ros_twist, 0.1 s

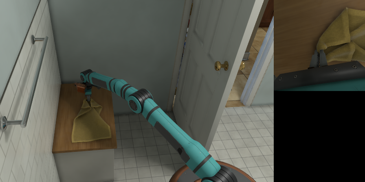R 713 -908 454, 3 -1 -100, 0 100 -1, 4. Camera 625 626 1784, -14 -76 -63, -99 14 5

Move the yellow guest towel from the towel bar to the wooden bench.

twist: {linear: {x: 0.001, y: 0.003, z: -0.029}, angular: {x: 0.00, y: 0.00, z: 0.00}}
gripper: {position: 0.000}
